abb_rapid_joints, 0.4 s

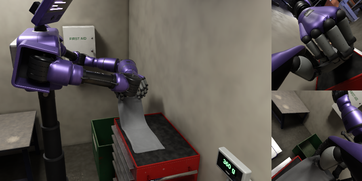R joints 73 -1 -87 82 76 -64 -25, 599 243 259, 16 -14 -98, -23 96 -17, 0, tips 27 75 215, 36 99 219, 7 98 219, -22 95 213, -48 98 191. L joints 46 50 -56 90 117 -46 -75, 765 248 253, 22 -39 -90, -14 90 -42, 0, tips 26 -68 217, 37 -91 220, 7 -88 218, -22 -89 213, -48 -91 191. Torso joints 794. Camera 160 -1558 1049, 28 89 -36, 95 -30 1
T_ROB_R: MoveAbsJ [72.9,-1.3,-86.5,82.3,76.0,-63.9,-24.7], vmax, fine, tool0;
T_ROB_R: g_MoveTo 0.0;
T_ROB_R: Set_thumb [27.0,74.7,215.3];
T_ROB_R: Set_index [36.4,98.5,218.8];
T_ROB_R: Set_middle [7.5,97.7,218.6];
T_ROB_R: Set_ring [-21.9,95.0,212.7];
T_ROB_R: Set_little [-47.7,98.5,191.3];
T_ROB_L: MoveAbsJ [45.6,50.5,-55.9,90.1,117.4,-46.3,-75.1], vmax, fine, tool0;
T_ROB_L: g_MoveTo 0.0;
T_ROB_L: Set_thumb [25.7,-68.4,216.8];
T_ROB_L: Set_index [36.9,-91.0,220.1];
T_ROB_L: Set_middle [7.4,-88.5,218.2];
T_ROB_L: Set_ring [-21.9,-88.5,213.0];
T_ROB_L: Set_little [-48.1,-91.5,191.1];
Set_torso [794.1];

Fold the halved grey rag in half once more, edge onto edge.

T_ROB_R: MoveAbsJ [76.2,2.1,-81.1,87.9,80.1,-64.5,-23.2], vmax, fine, tool0;
T_ROB_R: Set_thumb [30.0,99.3,205.3];
T_ROB_R: Set_index [35.5,84.3,213.6];
T_ROB_R: Set_middle [7.5,90.9,215.6];
T_ROB_R: Set_ring [-21.9,95.6,212.7];
T_ROB_R: Set_little [-47.8,98.3,191.3];
T_ROB_L: MoveAbsJ [60.0,52.7,-62.5,98.1,104.0,-51.4,-54.9], vmax, fine, tool0;
T_ROB_L: Set_thumb [29.3,-98.4,205.2];
T_ROB_L: Set_index [35.0,-71.9,212.5];
T_ROB_L: Set_middle [7.9,-81.6,214.9];
